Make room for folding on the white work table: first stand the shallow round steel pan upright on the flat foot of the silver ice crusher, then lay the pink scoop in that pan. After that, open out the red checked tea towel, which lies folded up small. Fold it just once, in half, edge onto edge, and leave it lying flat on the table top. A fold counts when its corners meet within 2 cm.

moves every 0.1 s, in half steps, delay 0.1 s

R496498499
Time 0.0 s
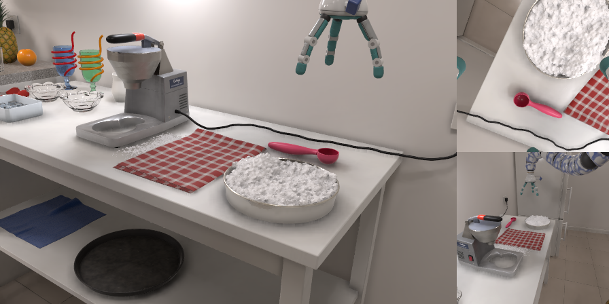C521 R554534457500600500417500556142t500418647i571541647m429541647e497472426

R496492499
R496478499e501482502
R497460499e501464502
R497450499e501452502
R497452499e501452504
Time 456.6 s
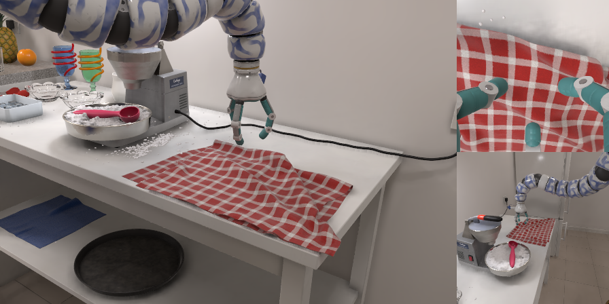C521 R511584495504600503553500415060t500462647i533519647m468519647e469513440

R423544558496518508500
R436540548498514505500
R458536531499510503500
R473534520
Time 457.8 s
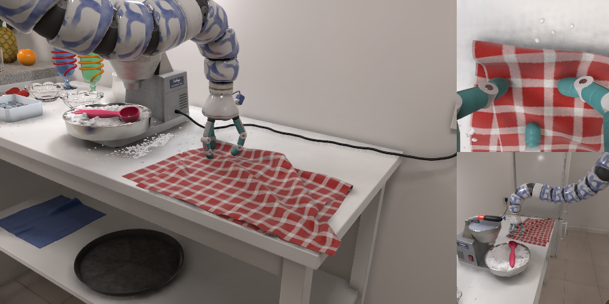C521 R498598506500600501544501410060t500462647i533519646m468519646e461520450

R466500542
R460500550t500499500
R457500553m499500501
R457500553
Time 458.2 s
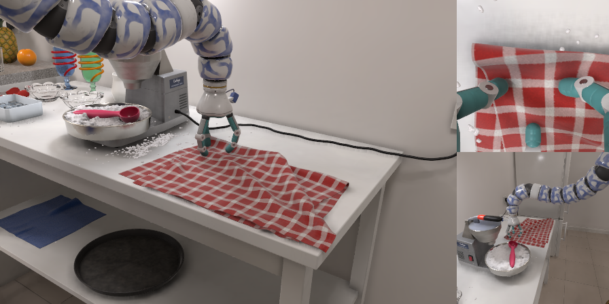C521 R492598513500600501544500410060t500462646i533520646m467520646e458520456

R460500550i500499501
R464500544500500500500
R474500530m499499500
hold
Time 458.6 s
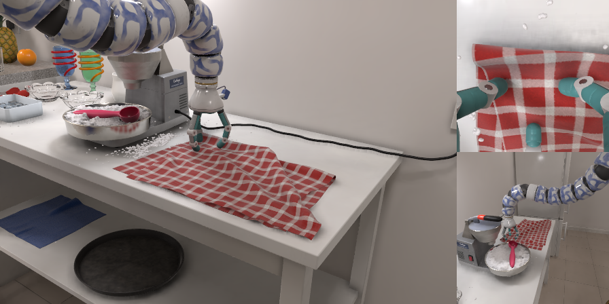C521 R488598520500600500544500410061t500462647i533519647m467520647e455520462

Rm500498500
hold
hold
R496480499t500505500i495496500m504497500e509488495
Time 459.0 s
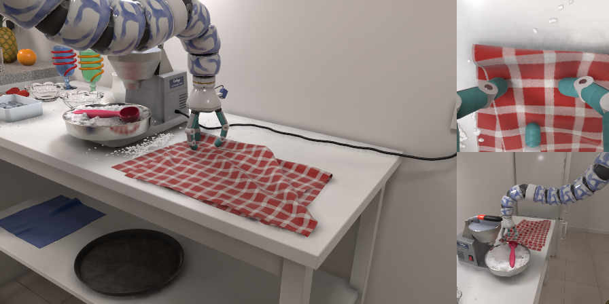C521 R487598520500600500544500410061t500462647i533519647m467519647e454520463

R499456498
R514428491501494497500t500505500i495497499m505498500
R535414477503490497500t500502500i498499499m502499500
R561418462504480494500t500512496i483491493m516491494
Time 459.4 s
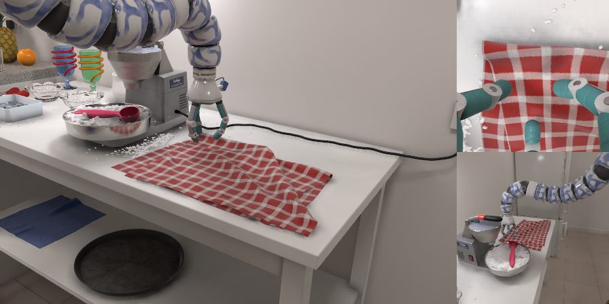C521 R489589519501600501546501411049t500467646i528516646m472516647e457516460

R585426447504474492500t500503500i498499500m502499500
R601434437505468490500t500509498i490494497m511494496
R610440432504468488500t500496502i507504503m495503502
R610446432504466488500m495503502
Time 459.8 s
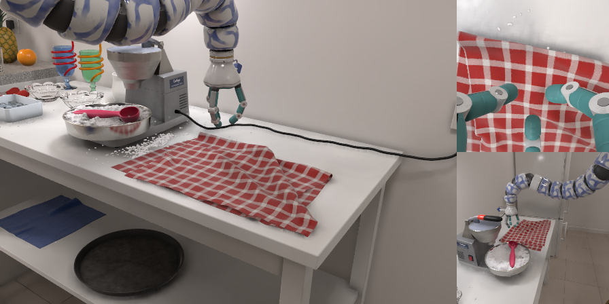C521 R505578510506600505560500420031t500475645i519511644m481511644e466511450

R609450430504464486500e558460435
R610456428503460484500
R610464426500460481500
R607472425499458479500
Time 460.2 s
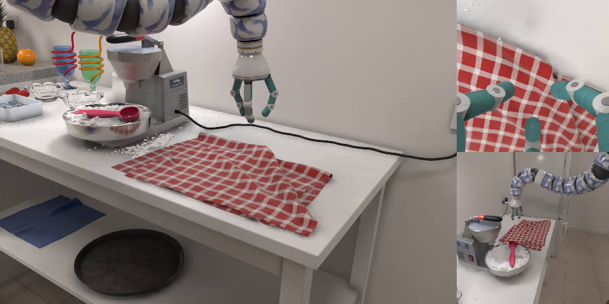C521 R523570499512599508575496435044t500470647i526515647m474515647e475505440

R604480428498458477500
R600484427497458478500
R598488430496458476500
R593488434497460478500
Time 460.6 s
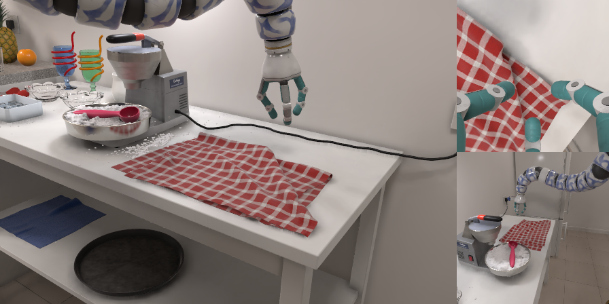C521 R541568487522597511588486454044t500470647i526515647m474515647e480502431

R587492438497462478500
R571492448498470482500
R552494461497476486500
R528496476499486490500
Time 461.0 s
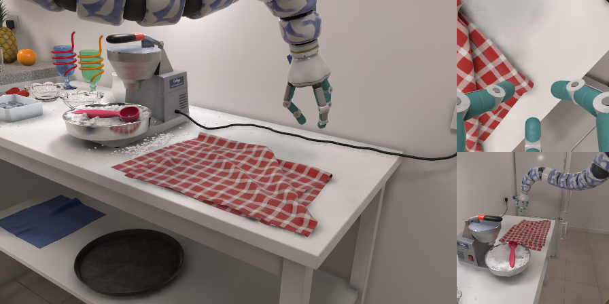C521 R555567478529595514593476473044t500470647i526515647m474515647e483501426

hold
hold
hold
hold
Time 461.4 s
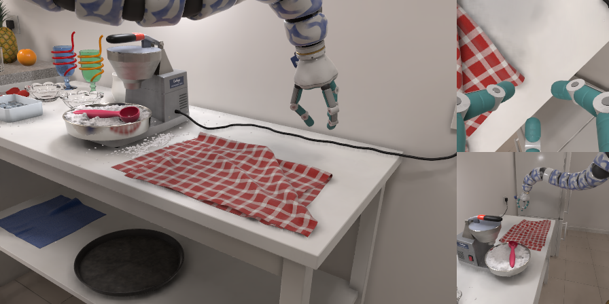C521 R556567477531594515593474474044t500470647i526515647m474515647e483501424

R495502498501506502500t500498500i501501500m499501500
R494508496502514506500
R491516493501524508500
R488522489502532512500m499500500
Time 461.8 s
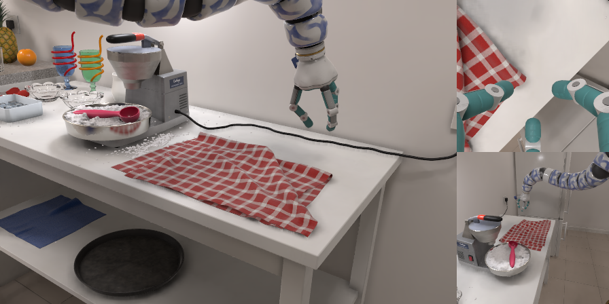C521 R556569476529595513591477467047t500468647i527516647m473516647e483502425

R485526486502536512500
R484528484503538514500
R484530484503540514500
R484530484501540515500
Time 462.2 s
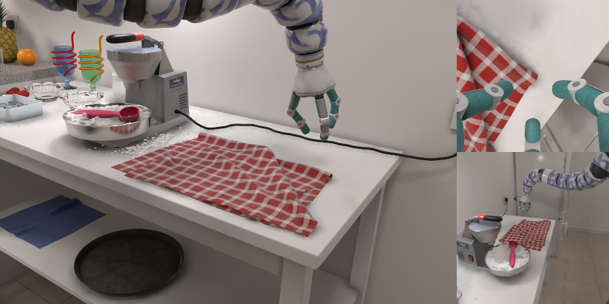C521 R554573474524597509585484450047t500468647i527516647m473516647e483503427

R484528484501540515500
R487526486501540515500
R487526486503540514500
R485528486503540514500
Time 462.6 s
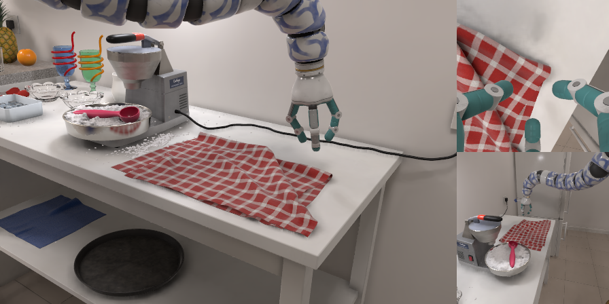C521 R551579471517598505570492430047t500468647i527516647m473516647e484503430

R484530484503540514500e507496521
R484528484503538514500
R484528484501538515500
R485530482501536515500
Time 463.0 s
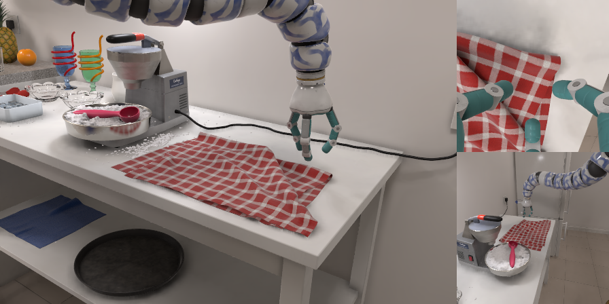C521 R549584469510599504554498416047t500468647i527516647m473516647e485503432

R487540486497528516500
R487550487495518517500
R489550491494510515500
R490542495
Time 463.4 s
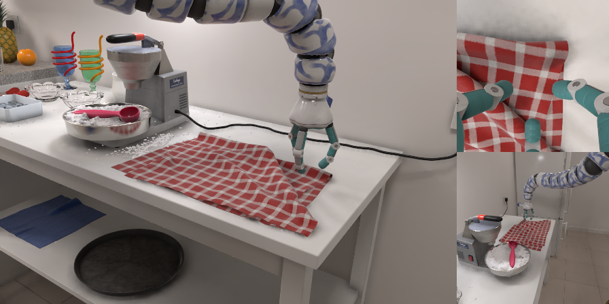C521 R547592467501600502545501410047t500468647i527516647m473516647e487502440

R493534498
R495528498
R497518499
hold
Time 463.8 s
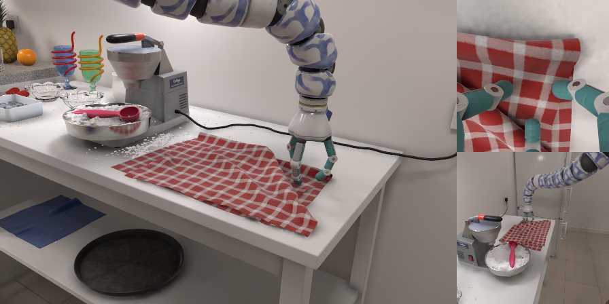C521 R547597467500600501544501410047t500468647i527516647m473516647e488503444

hold
hold
hold
Rt500505500i496497500m505498500
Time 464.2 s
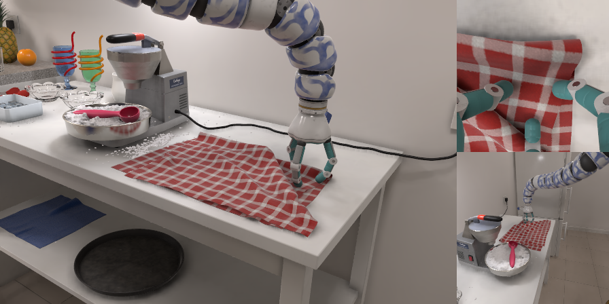C521 R547598467500600501544501410047t500468647i527516647m473516647e488503444

hold
Rt500505500i496497500m505497500
Rt500503499i496498499m504497499
Rt500516494i480489491m519488491
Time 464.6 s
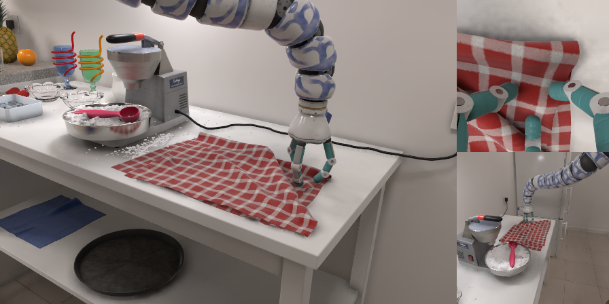C521 R547598467500600501544501410036t500474646i523513646m478513647e488503444

Rt500526487i469482480m531482480
Rt500521489i474485483m526486483
Rt500487506i514509508m485509508
Ri515510509m485511509
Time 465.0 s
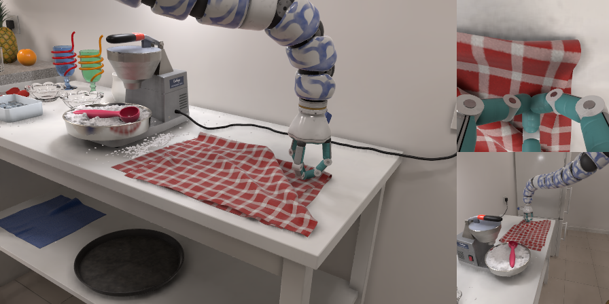C521 R547598467500600501544501410010t500485643i510505642m490505642e488503444

hold
hold
Rt500499500
Rt500501499
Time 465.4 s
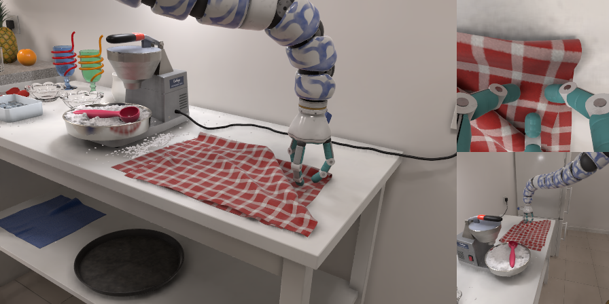C521 R547598467500600501544501410031t500476646i520511646m480512647e488503444

Rt500500501
Rt500499501
hold
hold
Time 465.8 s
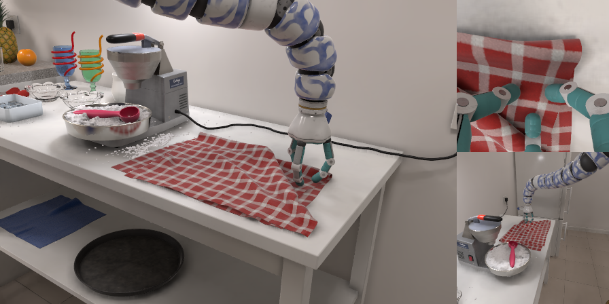C521 R547598467500600501544501410032t500476647i520511646m480512647e488503444

hold
hold
hold
hold
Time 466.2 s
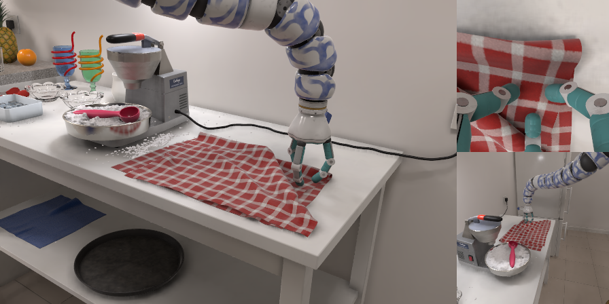C521 R547598467500600501544501410032t500476647i520511646m480512647e488503444

hold
hold
hold
hold
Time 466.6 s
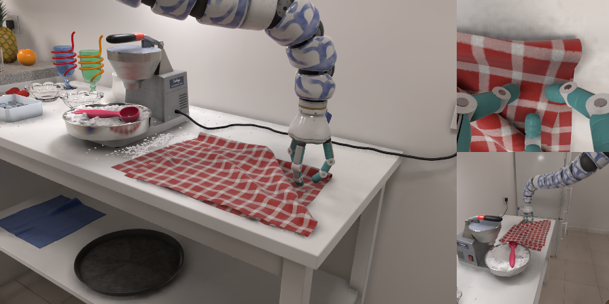C521 R547598467500600501544501410032t500476647i520511646m480512647e488503444

hold
hold
hold
hold
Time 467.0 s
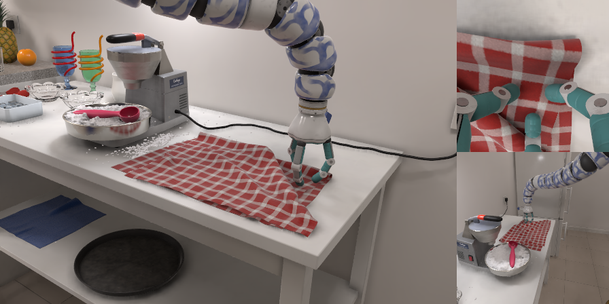C521 R547598467500600501544501410032t500476647i520511646m480512647e488503444

hold
hold
hold
hold
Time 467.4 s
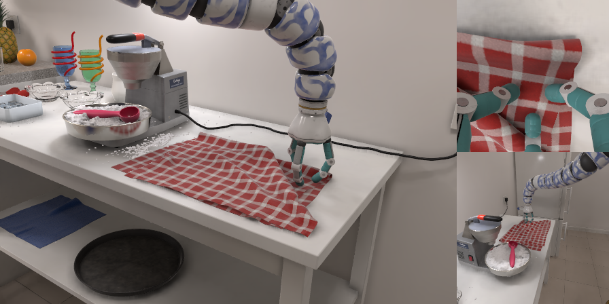C521 R547598467500600501544501410032t500476647i520511646m480512647e488503444

hold
hold
hold
hold
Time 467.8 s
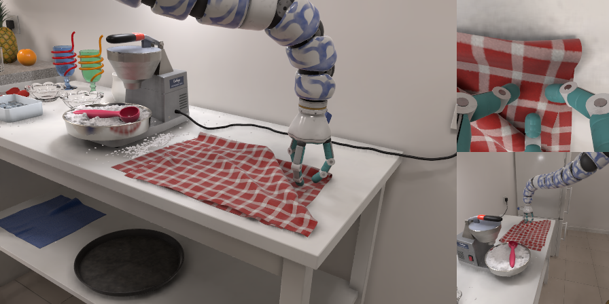C521 R547598467500600501544501410032t500476647i520511646m480512647e488503444

hold
hold
hold
hold
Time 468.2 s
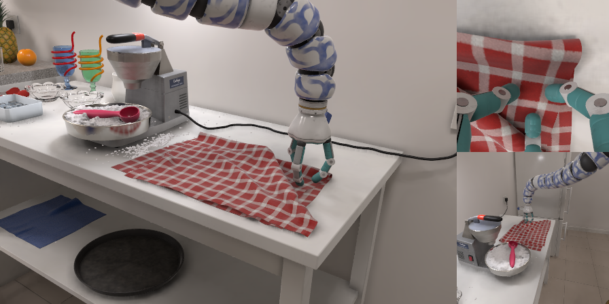C521 R547598467500600501544501410032t500476647i520511646m480512647e488503444

hold
hold
hold
hold
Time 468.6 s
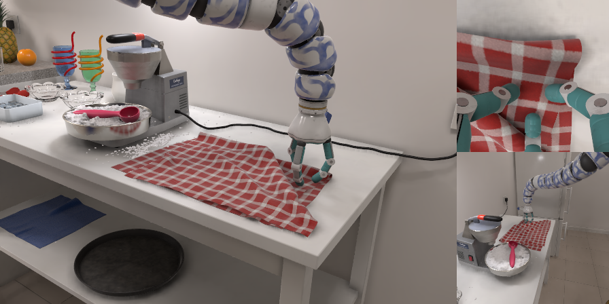C521 R547598467500600501544501410032t500476647i520511646m480512647e488503444

hold
hold
hold
hold
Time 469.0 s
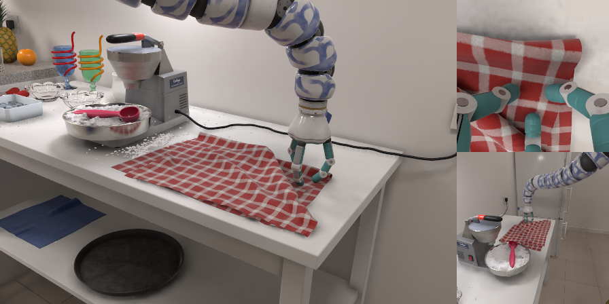C521 R547598467500600501544501410032t500476647i520511646m480512647e488503444

hold
hold
hold
hold
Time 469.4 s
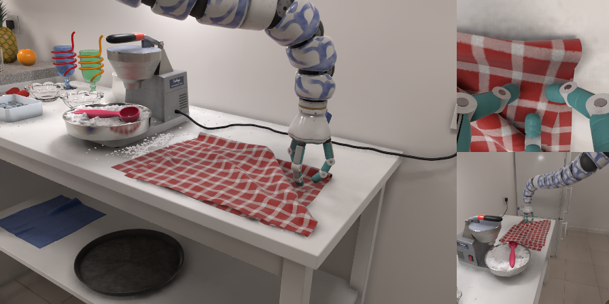C521 R547598467500600501544501410032t500476647i520511646m480512647e488503444

hold
R496494499t500497500i503502500m497502500
R496490499t500492500i507505500m493504500
R496490499i507504500
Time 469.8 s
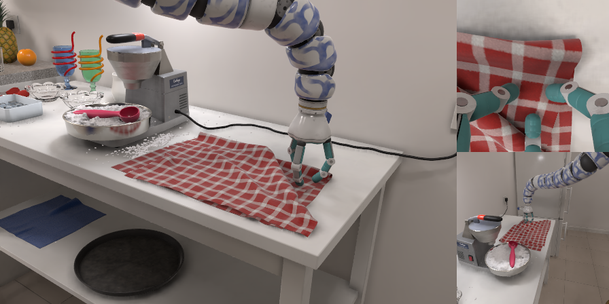C521 R547597467500600501544501410038t500472647i523513646m477514647e488503444

hold
Rm498501500
hold
hold
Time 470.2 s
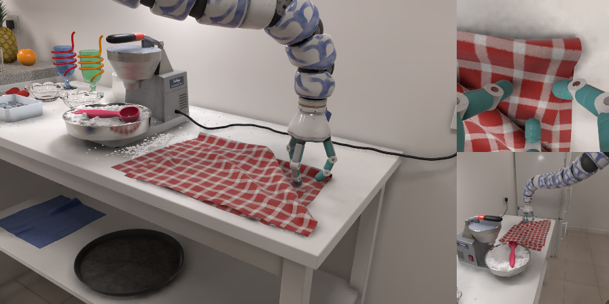C521 R547597467500600501544501410048t500468647i528516646m473516647e488503444

hold
hold
R497502499
R497506499
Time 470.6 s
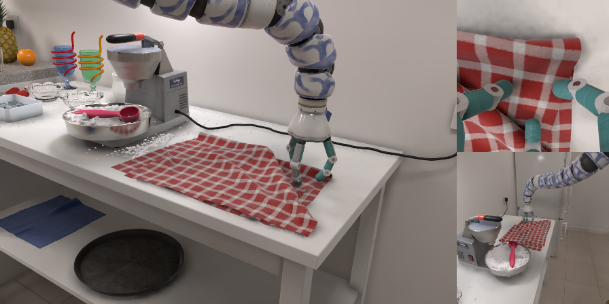C521 R547597467500600501544501410048t500468647i528516646m473516647e488503444

hold
hold
hold
hold
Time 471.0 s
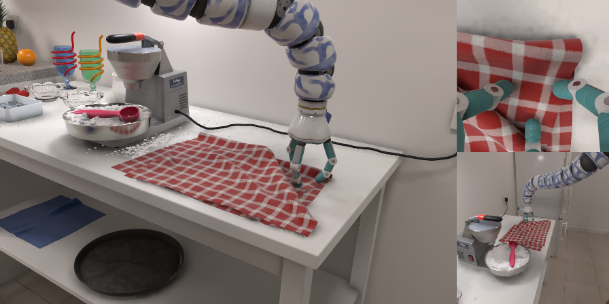C521 R547598467500600501544501410048t500468647i528516646m473516647e488503444

Rt500506500i496498500m505497500
hold
Rt500506500i496498500
Rt500506500i496498500m505497500
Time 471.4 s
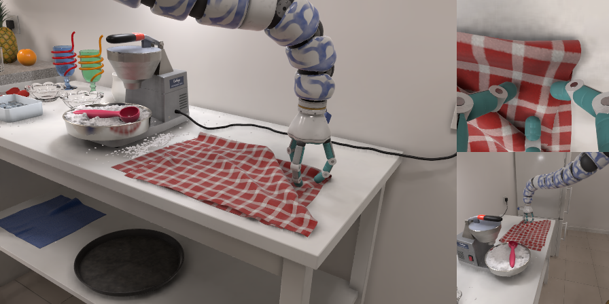C521 R547598466500600501544501410037t500475647i524514646m477513647e488503444

Rt500506500i496498500m505497500
Rt500506500i496498500m505497500
Rt500506499i496498500m505497499
Rt500506499i496498500m505497499
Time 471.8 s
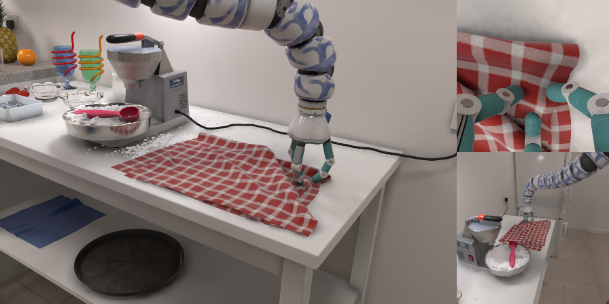C521 R547598467500600501544501410026t500481647i520512646m482511647e488503444

Rt500505500i496498500m505497500
Rt500504500i496497500
Rt500504500i496497500m504498500
Rt500505500i496497500m505497500
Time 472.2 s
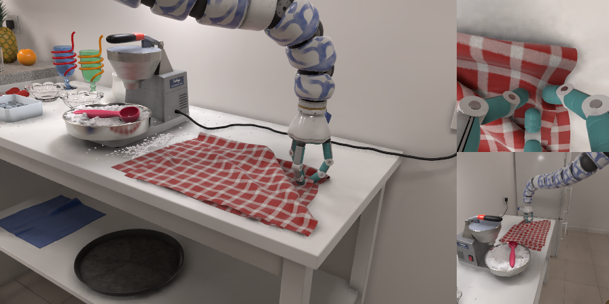C521 R547598466500600501544501410015t500487646i516509647m487508647e488503444

Rt500505500i496498500m505497500
Rt500505500i496498500m505497500
Rt500505500i495498500m505497499
Rt500505500i495497500m506497499
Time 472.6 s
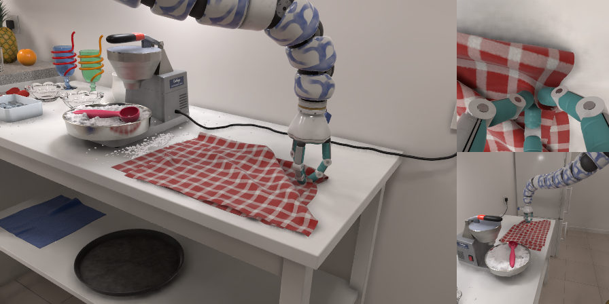C521 R547598467500600501544501410003t500494647i511507647m492505647e488503444

Rt500505500i495497500
Rt500506499i497498499m506497499
Ri499499499m507496499
R496500499498500501500t500503498
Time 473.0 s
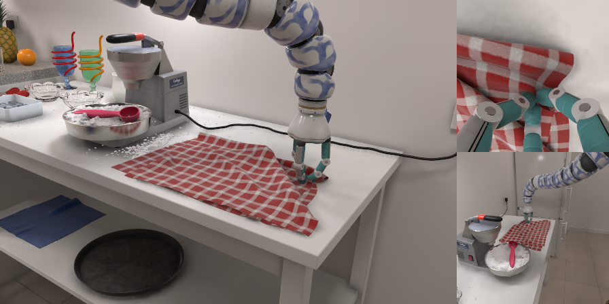C521 R547597467500600501544501410002t500495648i512507648m493504649e488503444

Rt500516491i480488488m519489486
R498502501t500528480i467480473m532481469
Rt500535472i459476460m539477456
hold
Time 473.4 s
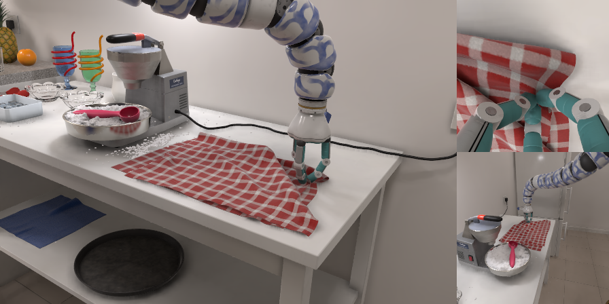C521 R547597467500600500544500410000t500497647i510507647m494503648e488502445

Ri461476461
hold
hold
hold
